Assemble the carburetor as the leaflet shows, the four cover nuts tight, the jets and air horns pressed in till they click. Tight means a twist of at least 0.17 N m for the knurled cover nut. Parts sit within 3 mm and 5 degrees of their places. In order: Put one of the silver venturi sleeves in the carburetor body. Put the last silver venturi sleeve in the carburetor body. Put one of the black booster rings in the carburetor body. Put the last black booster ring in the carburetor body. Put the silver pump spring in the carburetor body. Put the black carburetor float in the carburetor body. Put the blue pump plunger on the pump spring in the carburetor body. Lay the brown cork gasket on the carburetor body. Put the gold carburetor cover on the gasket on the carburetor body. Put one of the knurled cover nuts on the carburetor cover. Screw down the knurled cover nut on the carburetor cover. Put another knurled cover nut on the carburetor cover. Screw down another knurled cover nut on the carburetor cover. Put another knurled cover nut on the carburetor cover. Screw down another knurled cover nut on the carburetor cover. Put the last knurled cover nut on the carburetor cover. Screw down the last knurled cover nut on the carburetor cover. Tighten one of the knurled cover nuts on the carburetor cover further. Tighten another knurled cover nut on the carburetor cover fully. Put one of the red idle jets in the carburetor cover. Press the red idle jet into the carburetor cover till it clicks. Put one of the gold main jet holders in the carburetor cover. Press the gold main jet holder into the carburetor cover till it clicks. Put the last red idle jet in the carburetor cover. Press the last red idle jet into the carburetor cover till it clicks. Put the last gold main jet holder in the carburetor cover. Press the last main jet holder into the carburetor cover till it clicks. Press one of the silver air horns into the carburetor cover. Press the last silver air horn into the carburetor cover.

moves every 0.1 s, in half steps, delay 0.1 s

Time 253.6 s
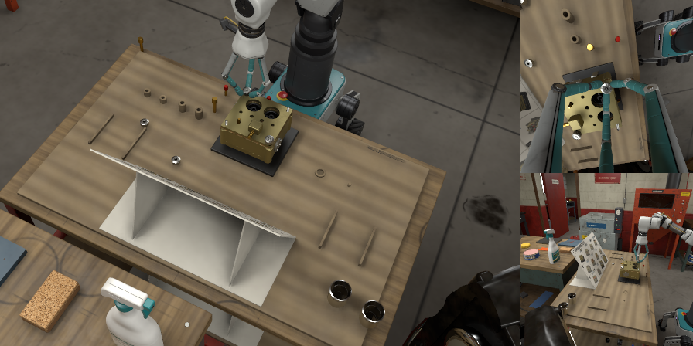C556 R511781500498600499599503514017t500485699i513508699m487508699e452714570

R502500502500666500500e517454515
R504498502500666500500
R504498502500666500500e525444518
R504498502500664500500
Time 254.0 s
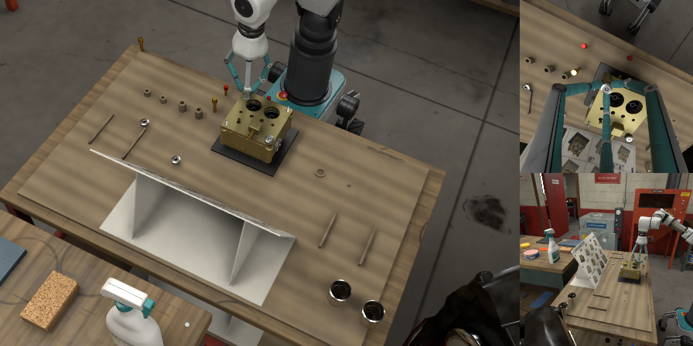C556 R512781500498600501572503431017t500486699i513508699m487508699e455706572

R504498502500664500500t500510497m514491495e529446518
R504498502500664500500
R504498502500666500500e535446520
R504498502500666500500
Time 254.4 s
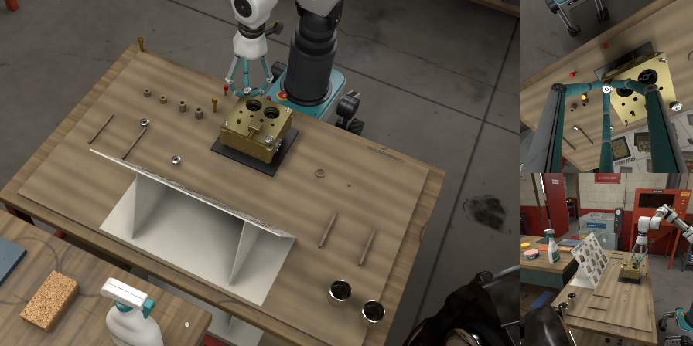C556 R511781499499600503491503400017t500486699i513509699m487508699e460697575

R504498502500666500500e547442519
R504498500500664500500
R502498500498664502500e539458513
R502498500500664502500e526476506
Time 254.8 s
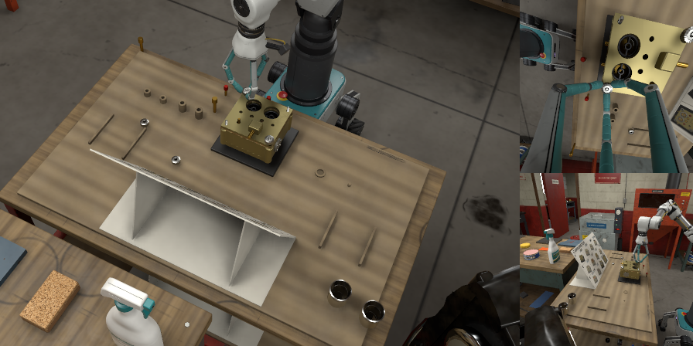C556 R511781499502600502416503445017t500486699i513509699m487508699e468689578

R502498500500656502500t500507498i490494497m510493496e516486503
R502498500500616500500t500502499i496498499m503498499
R502498502500560500500t500500499i500501500m499500500
R502498502498484500500t500499500i501501500m499501500
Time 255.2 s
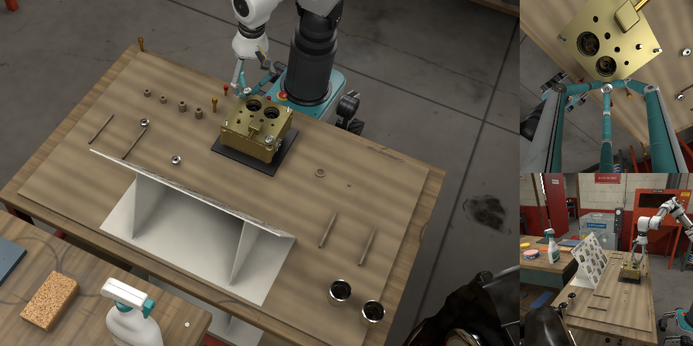C556 R510781499503600501402502519019t500485699i514509699m487509699e470686579

R502500502500420500500t500499500i501501500m498501500
R502498502500376500500t500498500i501501500m498501500e451552483
R500500500500356500500t500497500i502502500m497501500
R502498500500350500500m498501500e453558483
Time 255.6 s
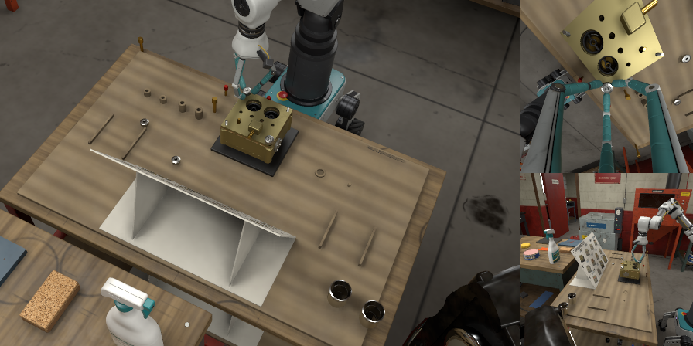C556 R510781499502600502402503480024t500483699i516510700m485510699e464692577

R502498500500348500500t500498500i501500500
R502498500500348500500t500498500m499500500e461556485
R502498502500348500500
R502498502500348500500e471552482
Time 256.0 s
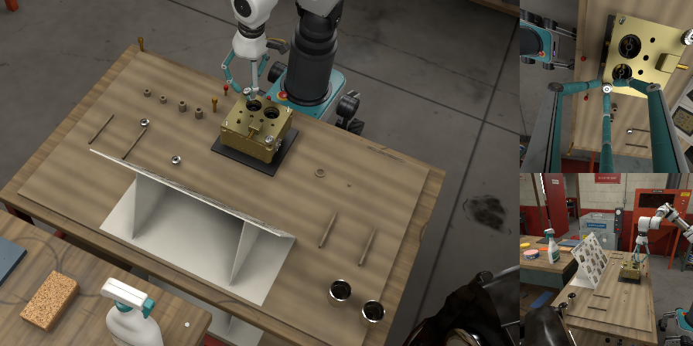C556 R511781499501600503449503414028t500480699i518511700m483511699e458701574

R502498502500348500500
R504498500500346500500
R504500500500346500500e479552481
R504500500500346500500
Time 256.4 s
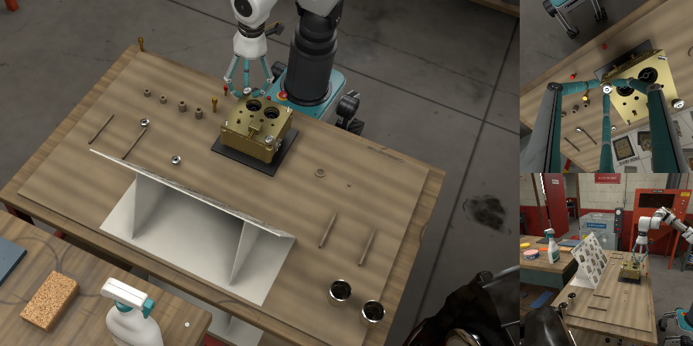C556 R512781499499600502529502404028t500479699i518511700m482510699e453709571

R502498500500348500500
R502496502500348500500e485550483
R502498500500348500500
R502498500500346500500e489542487
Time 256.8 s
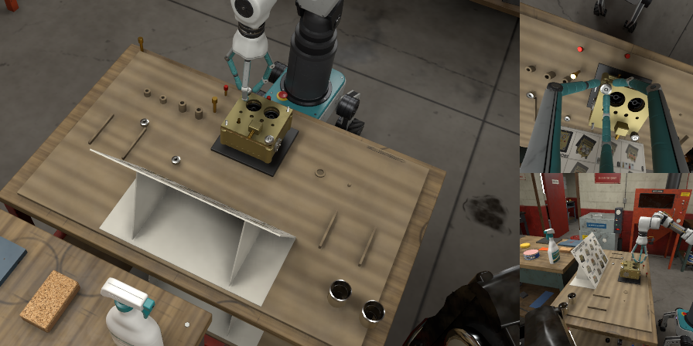C556 R512781500498600501591502458028t500479699i518511700m482510699e451717569

R504498500500346500500
R504498500500346500500
R504498500500348500500e493542486
R502500500500348500500
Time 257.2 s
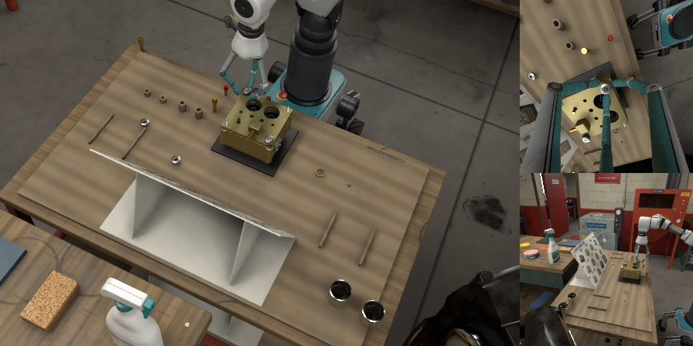C556 R511781500499600499592502539028t500479699i518511700m482510699e450723567

R502498500498348500500e495538488
R502498502498346500500e495530492
R504498502500346500500e498510498
R502498502500346502500e500506498
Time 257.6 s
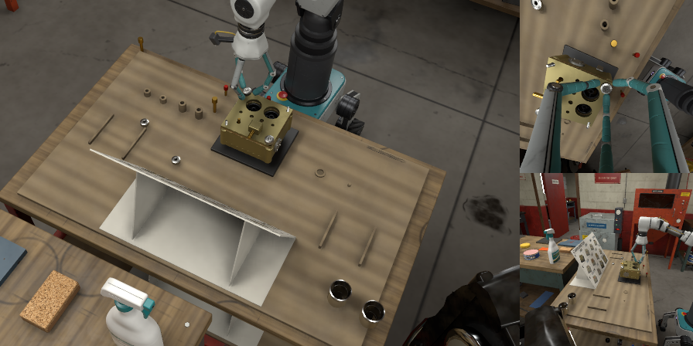C556 R510781500500600498533502594028t500479699i518511700m482510699e449728565

R504498502500348500500
R502498502500348500500e497528492
R502498502500354500500t500502500i497498500m502499500
R502498502498392500500t500504500i496497500m504497500
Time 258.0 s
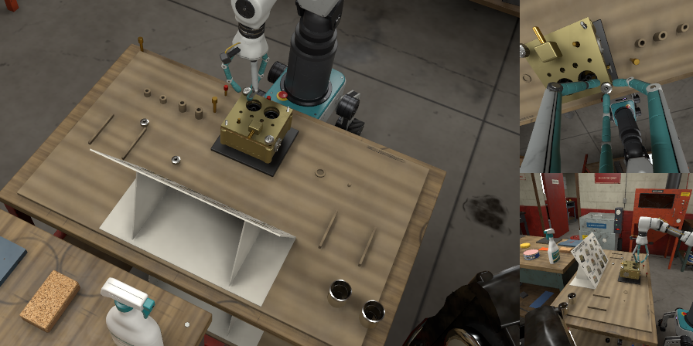C556 R510781500502600499452502588028t500479699i518511700m482510699e449730564

R504498500498436500500i496497500
Rt500504500i497498500m504498500
Rt500501500i496498499m503499499
Rt500505498i492494496m508496497
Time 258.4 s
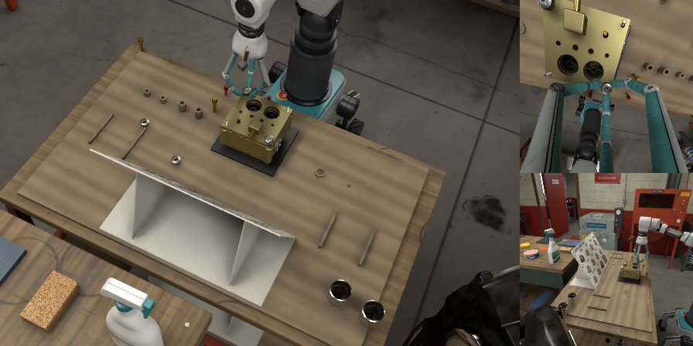C556 R510781499502600499423503564020t500484699i514509700m486508700e449732564

R502498502t500506497i490493495m509494496
Rt500506498i490493496
Rm509495497
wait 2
Rt500509497i487492495m512494495
R504496500500508500500i486492495m513493495
R504498500500550500500e500488504
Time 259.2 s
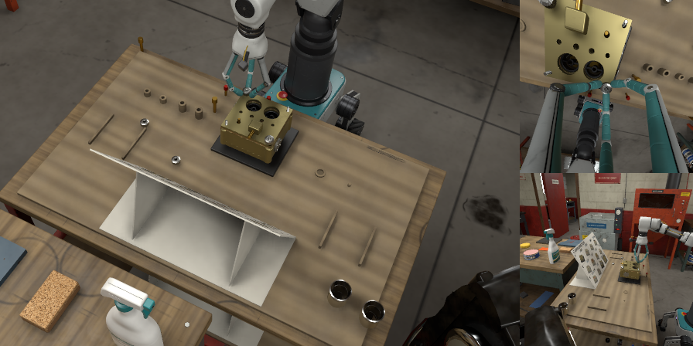C556 R510781499502600499423503564017t500484698i513508699m487507699e449732564

R504498500500598500500t500509497i485491494
R504496502500636500500t500509497m513492495e501468510
R504496502500656500500t500510497m514491495
R504496502500662500500i483491494e503462512
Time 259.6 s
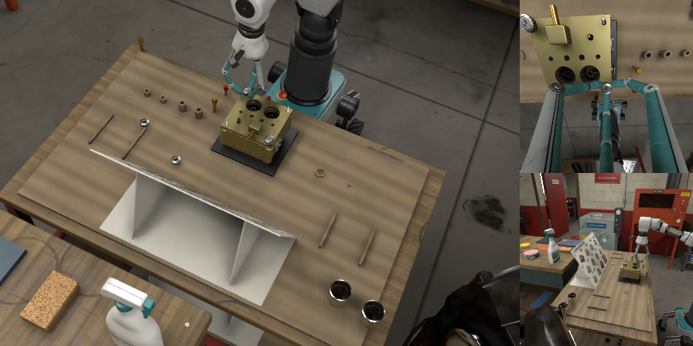C556 R510782500502600498464502593017t500485698i514507699m488508699e449728565

R504496500500664500500t500511496i482491493m514491494
R504496500500664500500e505460514
R504496500500666500500i482492493m514491494
R504496500500666500500e509458513
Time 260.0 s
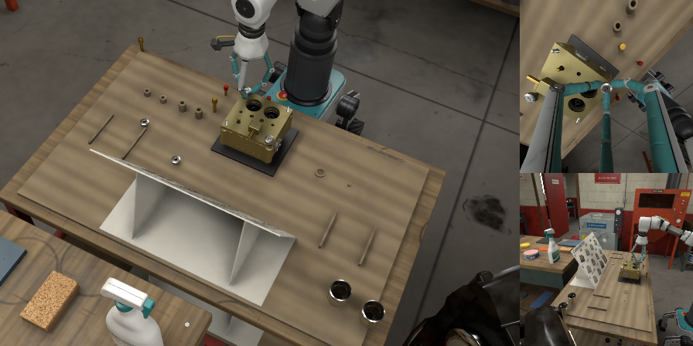C556 R511781500499600498550502587017t500484698i514507699m488507699e450722567

R502496500500666500500
R502498502500664500500e509454517
R502498502500664500500
R502498502500664500500e515452515
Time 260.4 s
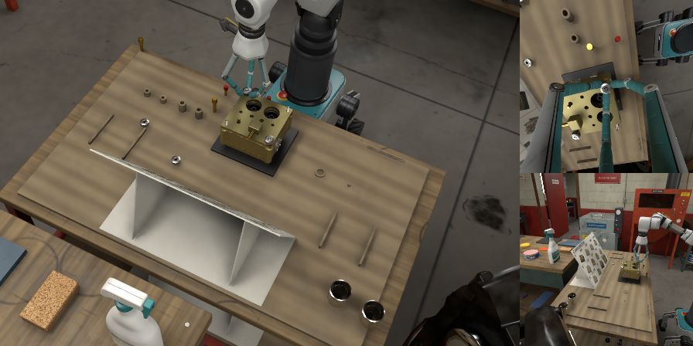C556 R511782500498600499599502515017t500484698i513508699m487507699e452714569

R502498500500666500500
R504496500500666500500e519454515
R504498500500666500500e523452515
R502498502500664500500t500511497i485491494m516491494
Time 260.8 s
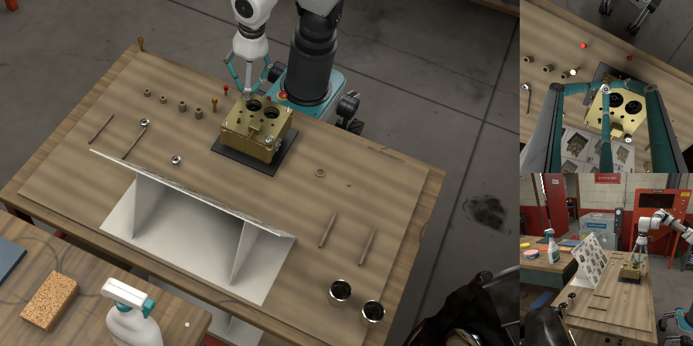C556 R512782499498600501573502431017t500484698i512508699m487507699e455707572

R502496502500664500500e527448518
R502498502500664500500
R502498502500666500500e537444518
R502498502500666500500
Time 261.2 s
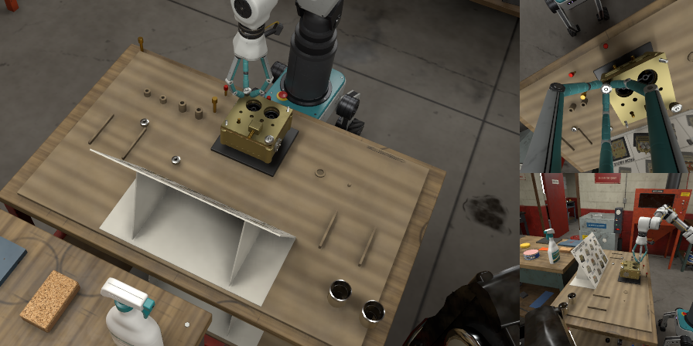C556 R511782499500600503492503400017t500485698i513508699m487507699e460698575

R502496502500666500500e547442517
R502496502500664500500
R502496502500664500500e539460511
R502498502500664502500
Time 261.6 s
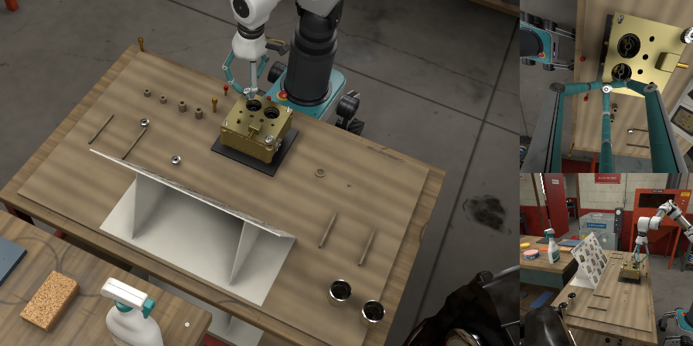C556 R511782498502600502417503444017t500485698i513508699m487507699e467689578

R502498502500658502500t500508498i488493496m512493496
R504498502500616502500t500503499i496498499m504498499e528478504
R504498502500560500500t500499500i500501500m499500500e498502498
R504498502500482500500i500501500m498500500
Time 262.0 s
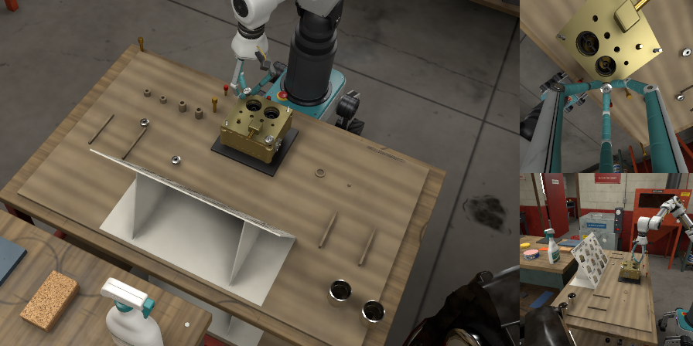C556 R510782499502600501402502519019t500484698i514508700m487508699e472685579

R502500502500418500500t500498500i501501500m498500500
R502500502500376500500t500498500m498500500
R502500500500356500500t500499500i501500500m498501500
R502500500500348500500i502500500m498501500e447564481
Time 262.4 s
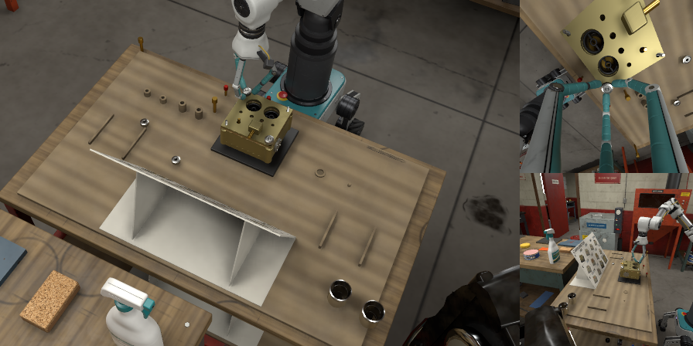C556 R511782499502600502402502479023t500482698i516510700m485508699e464692577

R502500500500346500500t500499500m498501500
R502498500500346500500t500499501m499501500e459560483
R502498500500346500500t500498501e465556482
R502498500500346500500
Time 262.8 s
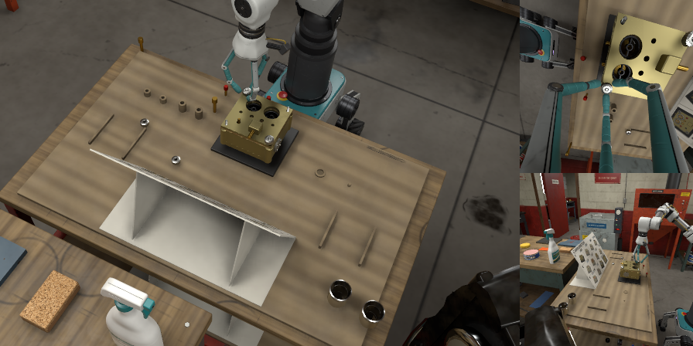C556 R511782499500600502451502413026t500481699i517510699m483510699e458701574

R502498500500346500500e473554482
R502498500500346500500
R502500500500346500500e479550481
R502498502500346500500t500499500i501500500m499501500
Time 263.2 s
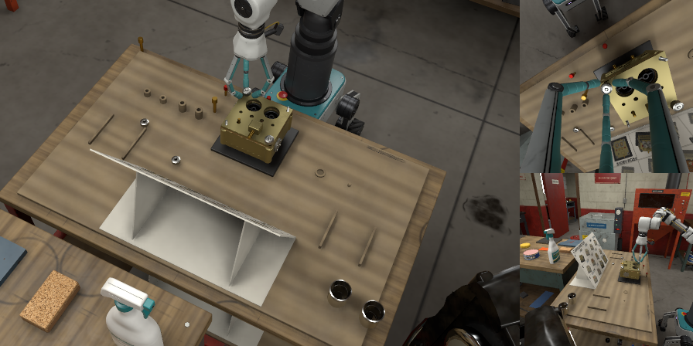C556 R512782499499600502532502405027t500480699i517510699m483510699e453709571

R504498502500346500500e489536487
R504500500500346500500
R504500500500346502500e493536484
R504500500500346502500
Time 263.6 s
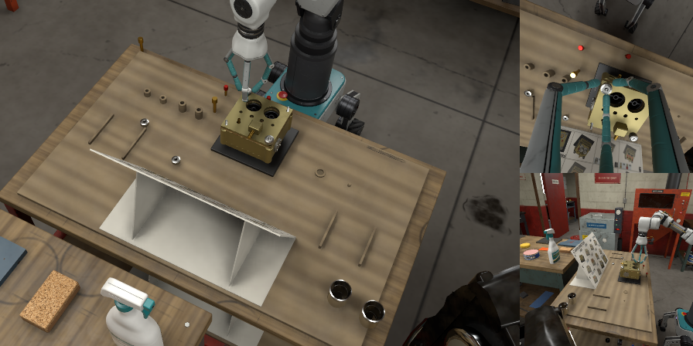C556 R512782500498600500592502461029t500479699i518510699m482510699e451715569

R502498500500346502500e489542487
R502498502500344500500
R504498502500344500500e491544487
R502498502500346500500m502500500
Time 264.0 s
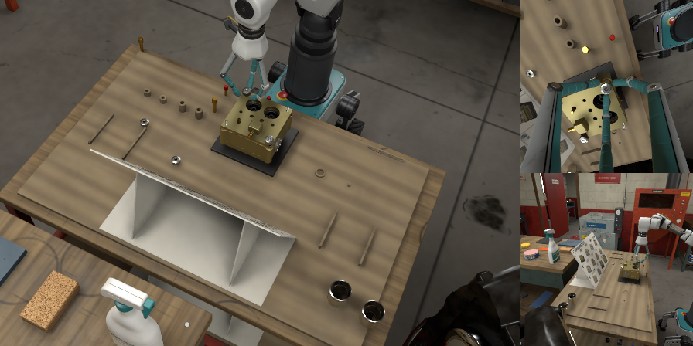C556 R511782500498600498590502543031t500479699i518510699m479510700e450722567

R506500502500346500500t500501500i499500500e495536488
R504500500500346500500t500505499i493497498m507497498
R502500502500352500500t500502500i498499500m502499500
R502498502500392500500t500504501i497498501m503498501
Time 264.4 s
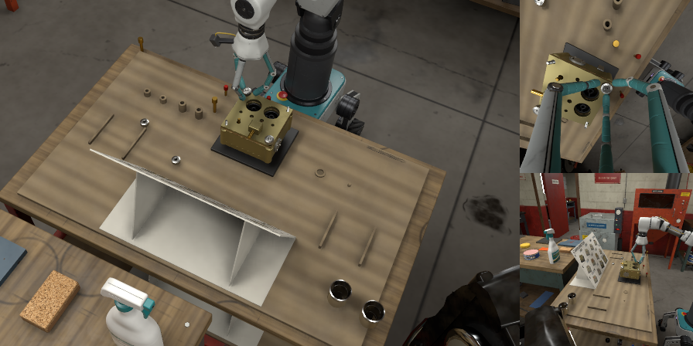C556 R510782500500600498529502596022t500482699i515509698m485509698e449728565

R502498500500436500500t500503501i503501501m502499501
Rt500504500m504498500
Rt500501499i498499499m502499499
Rt500506498i490494497m507496497
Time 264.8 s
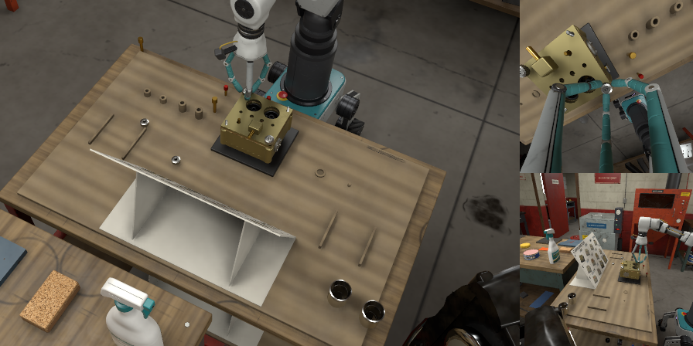C556 R510782500501600498492502600020t500485699i517510699m487508700e449730564

Rt500510497i485492496m512493496
Rt500508498i489494497m509495497
Rt500507497i489494496m510494496
R504498502500508502500t500509497i487492495m512493495
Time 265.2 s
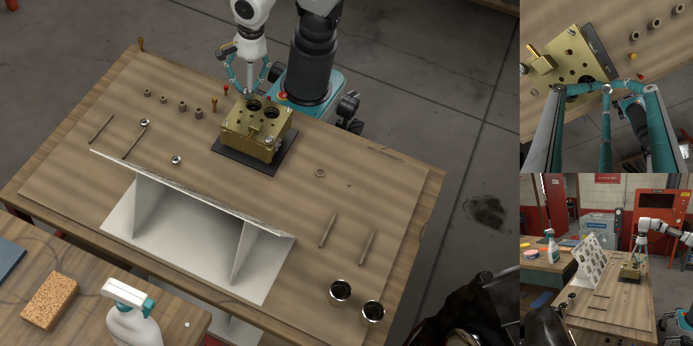C556 R510782500501600498491502600015t500487699i513507699m488507699e449730564

R504498502500548502500t500512496i484491494m515491494e500484506
R504498500500594502500i483490493m516491494
R502498500500630500500
R502498500500648500500i482491493e501466514
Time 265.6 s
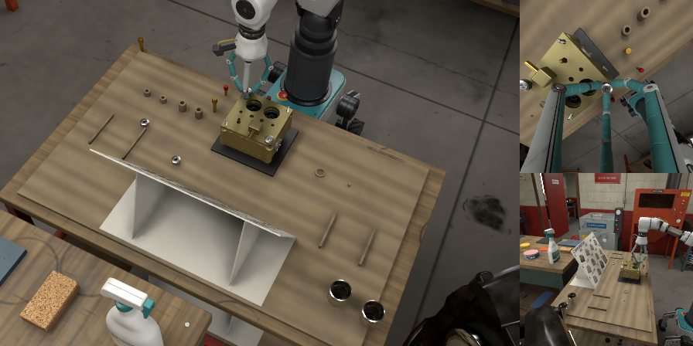C556 R510782500500600498529502596016t500486699i514507699m488508699e450727565

R502498502500654500500
R502498502500656500500t500512496i483491493m515490493
R502498502500658500500t500514495i481491492m517489492e505460516
R502498502500658500500t500516494i478490491m519488491
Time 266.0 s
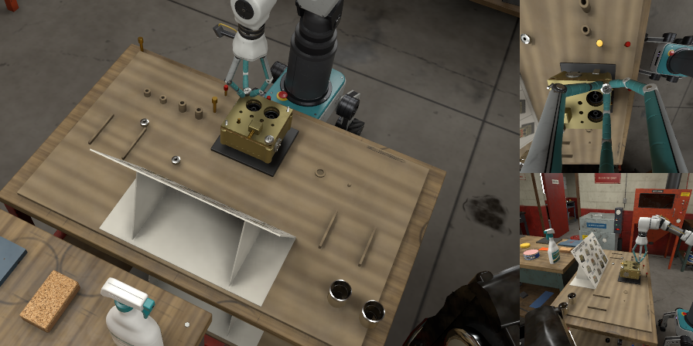C556 R511782500499600499591502542013t500487698i513505699m489507698e450721567

R502500502500658502500t500518493i476488490m522486490
R502500500500658502500e513460511
R502500500500658500500
R502500500500658500500i477489490m521486490
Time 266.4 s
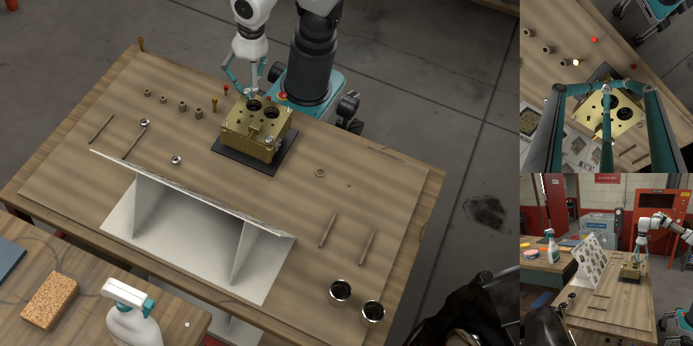C556 R511782500498600501591503458010t500489697i511504698m491507698e452714570

R502498500500658500500e517454515
R502498500500652500500
R504498502500626500500i476490490
R504498502500598500500t500517494
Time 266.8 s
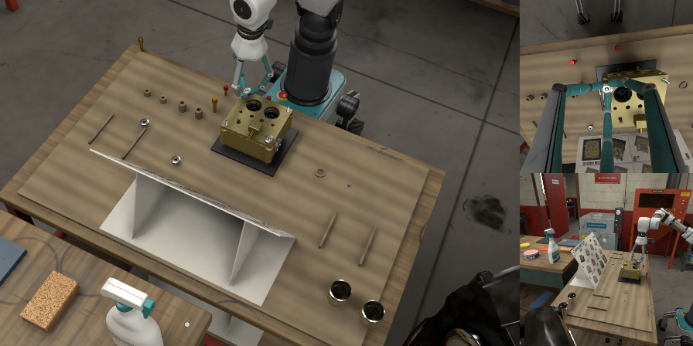C556 R511782499499600502532503405010t500489697i512503698m493508698e455707572

R504498502500574500500t500515495i478491491m517487492e513476507
R504498500500562502500t500513496i481492493m514488493
R506500500498556502500t500516495i477489491m519489492
R506500500500554502500t500517494i474486489m523491490
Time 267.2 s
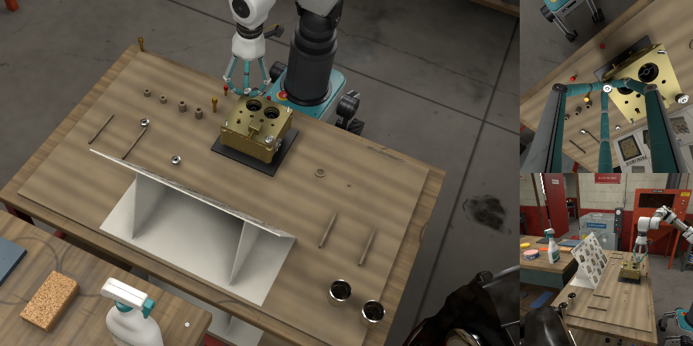C556 R511782499500600503494503400016t500486699i514507700m487503699e457703573

R506502498500546500500t500520493
R506502498500538500500
R506502498500532500500
R506502500500530500500
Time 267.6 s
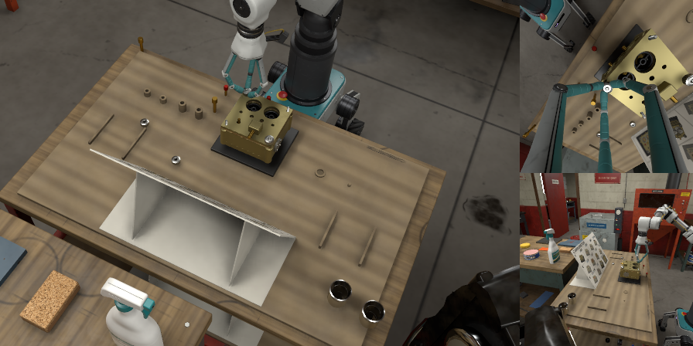C556 R511782499500600503471503404010t500490698i512506699m489500697e458701574

R504502498500528500500
R502500496498528500500
R502500494498528502500t500515494m520503495e506490504
R502504494498528500500t500514495
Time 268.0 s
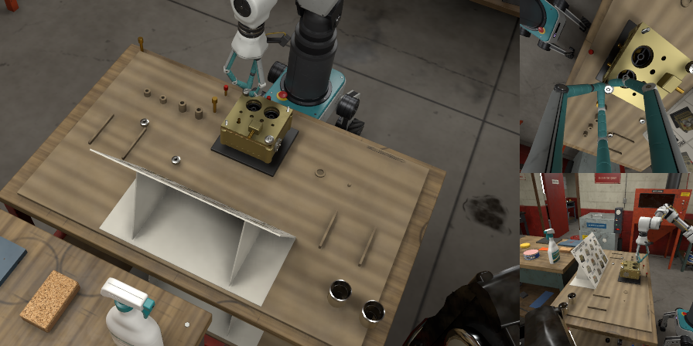C556 R511781499501600503456503410009t500492697i514502699m494492693e459699575

R504504494500528500500
R502504494500528500500
R500504494500528500500t500513495i476493491m517502495
R500504494500528500500i476494491
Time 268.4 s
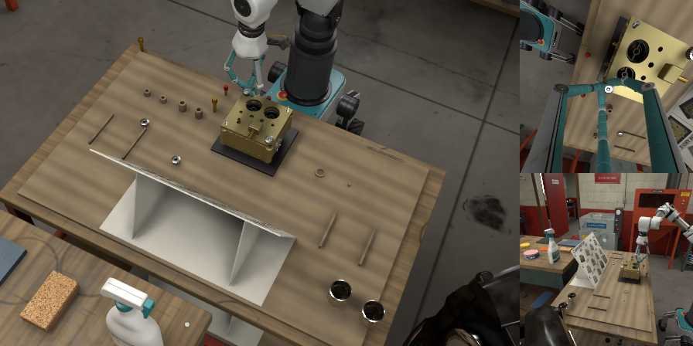C556 R511781500501600503442503418008t500492697i514500698m493493694e460697575

R499504492498528500500i476495492m516501496
R499504492498528500500e506492502
R499504492498528500500t500511496i478496492m515502496
R497502492498528500500m515503497
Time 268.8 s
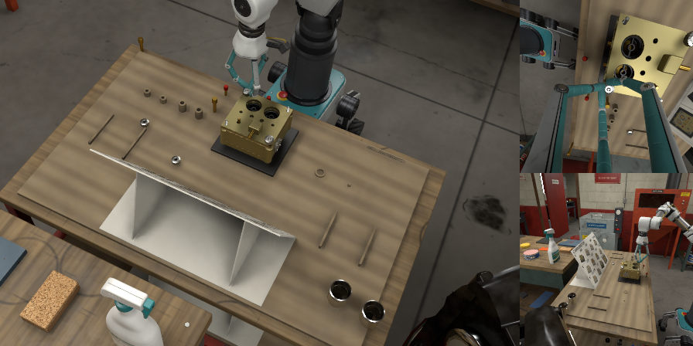C556 R511782500502600503430503428007t500492697i513499698m493493694e461696575

R497504492498528500500t500510497i480497493m514503497
R497504492498528502500t500510497i481499494
R497504492498530502500t500510497i481500494m513503497
R497504492500528502500t500509497i481501495m512503498
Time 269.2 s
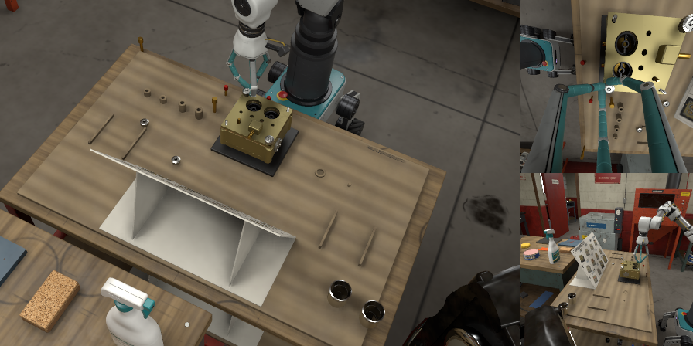C556 R512782499502600502420503440008t500491698i513497698m493493695e463694576

R493502492500520502500i484502496m511504498
Rt500507498i487503497m509506499
Rt500506498i489505498m508507499
Rt500505498i489503497m506508500
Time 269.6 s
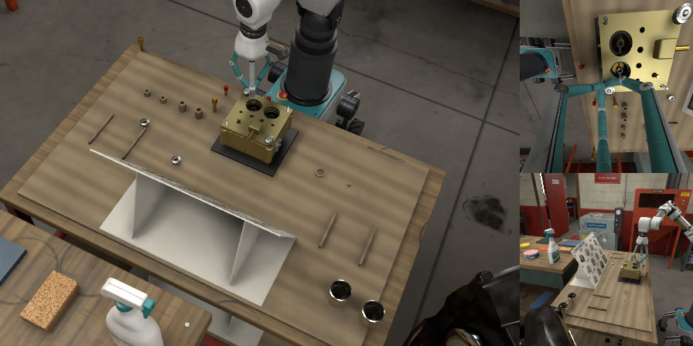C556 R512782499502600502415503447008t500491698i512497698m493493695e463694576

Rt500504499i490504498m505509501
hold
R500500500500500500500t500505499i489503498m507508500
Rt500506498
R500500500t500507498i488503497m509507499
hold
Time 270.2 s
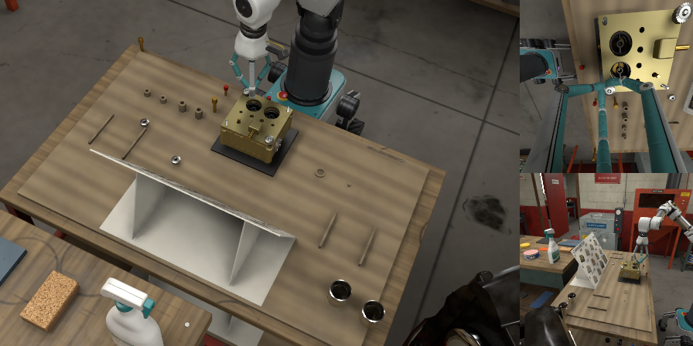C556 R512782499503600502415503448006t500492698i512498698m492494696e463694576

hold
hold
R502498500500500500500
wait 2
Ri488500497m508504499
Rt500504499
R502498500500500500500i488500497
Rt500504499
Rt500504499i487499497m509503499
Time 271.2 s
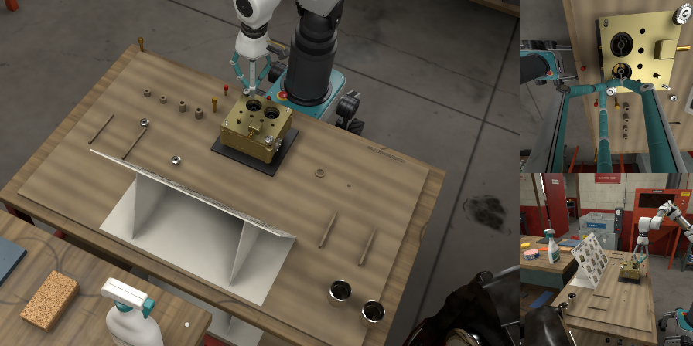C556 R513782500503600503414504449003t500495697i511501698m492496697e463693576

Rm509503498
Rt500504499m510502498
Rt500502499i493499498m506501499
Rt500500499i500500499m501500500
Rt500499500i501501500m500500499
Rt500499500i502501500m500501500
Rt500498500i502502500m499502500
Rt500497500m499503500
Rt500491501i506507501m494508501
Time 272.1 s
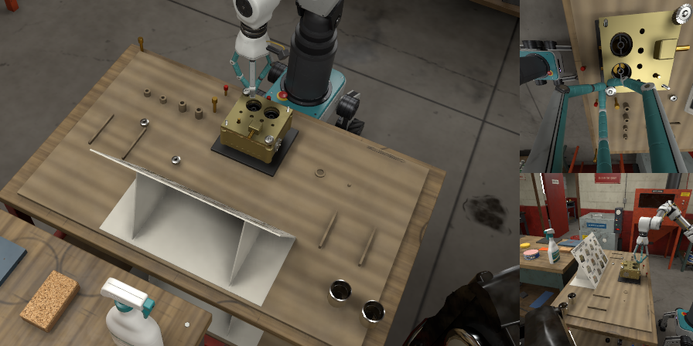C556 R513782499503600503414504448009t500492698i514501699m489496697e463693576

Rt500486502i511512501m489513502
Rt500488501i510512500m488514502
Ri503505500m493512501
Rt500497500m499504500
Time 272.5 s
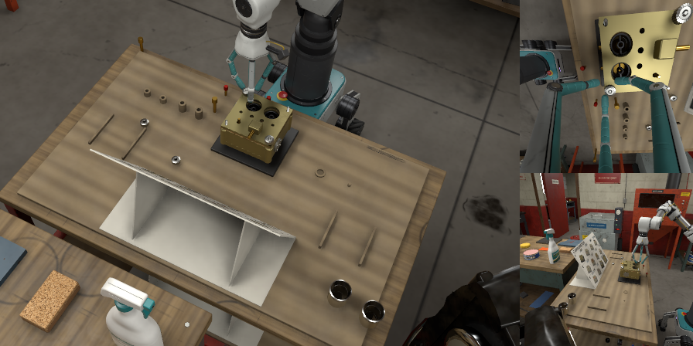C556 R513782499503600503414504448038t500477699i524514699m477512699e463693576

Ri497498500
R500500500498482502500
R492502497498446502500m501499500
R488502495498412502500e471538488
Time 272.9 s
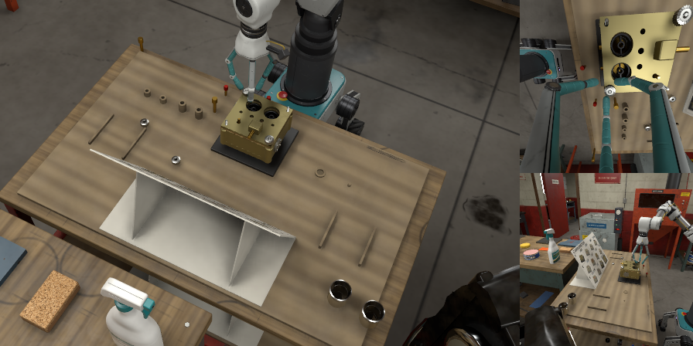C556 R512782499502600502419503441036t500476699i521512699m478513699e462694576

R490500495500392502500e469544486
R496498498500384500500e471544486
R500498500500380500500
R500498500500396500500
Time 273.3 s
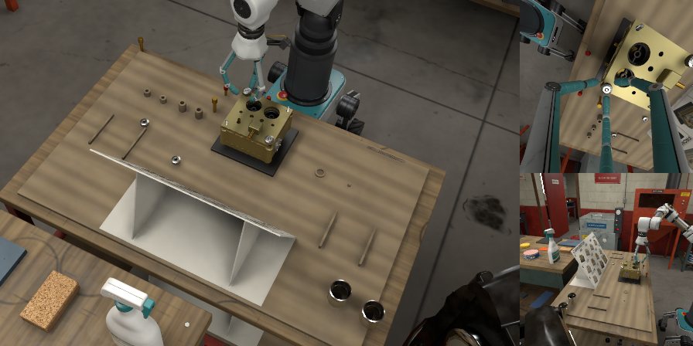C556 R511782499500600503468503405036t500476699i521512699m479512699e458701574

R502498500500430500500
Ri500499500
hold
hold
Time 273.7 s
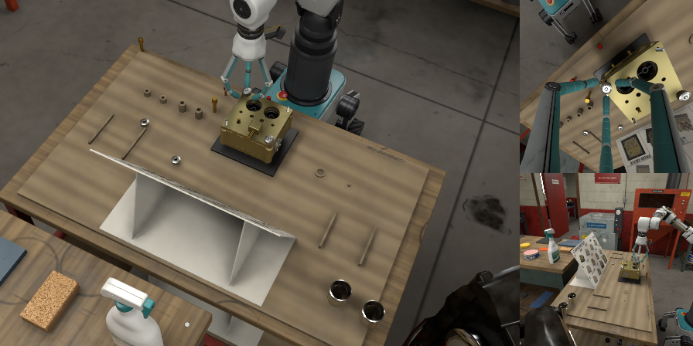C556 R511782499500600503497503400036t500476699i521513699m479512699e456704573

hold
hold
Rt500504500i496498500m504498500
Rt500510500i491495500m509495500
Rt500511500i490494500m510494500
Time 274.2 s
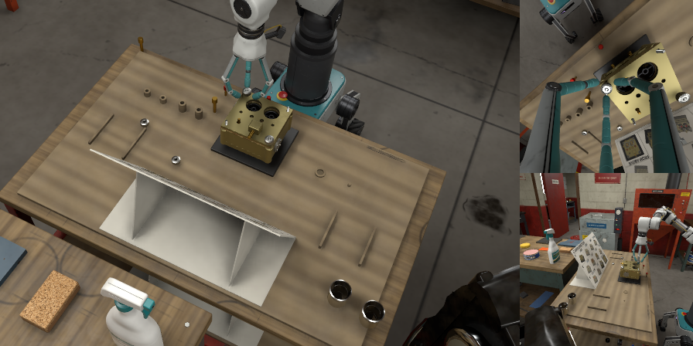C556 R511782499500600503498503400027t500481699i518510699m481510699e456704573

Rt500501499i498499499m504499499
Rt500506498i492495497m509496497
Rt500510497i488493496m512494496
R502498502500492500500i489494497
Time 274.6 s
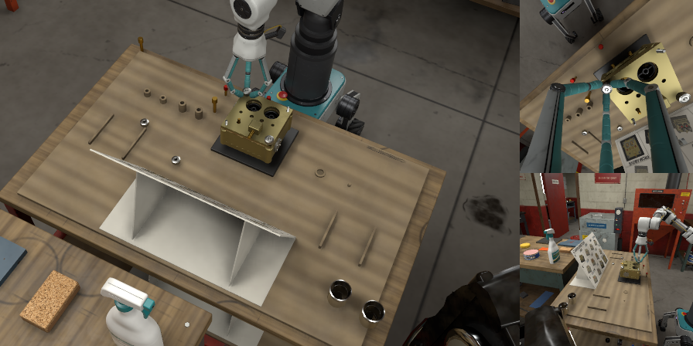C556 R511782499500600503498503400015t500486698i512507698m488507698e456704573

R504498502498474500500m510494497e494510498
R504498502498456500500i489494496m511493496
R506498502500444500500i490494496
R506498502500438500500t500507498i490493496m511494496e491520493
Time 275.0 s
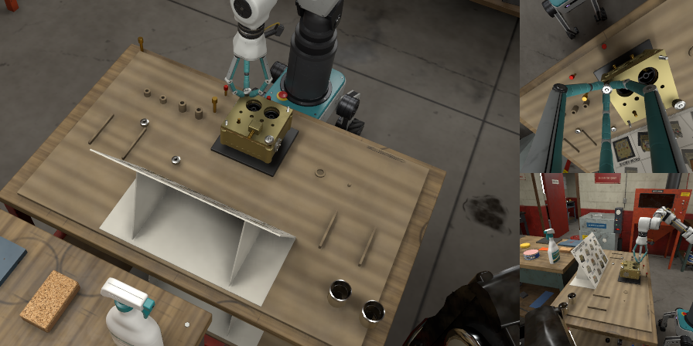C556 R512782499499600502516502401011t500489698i510507698m488505699e455706573

R506498502500436500500t500508498m512495496
R506498502500436500500m513495496
R506498504500436500500i491492496m514495495
R506498502500446500500t500509497i490491496m516494494
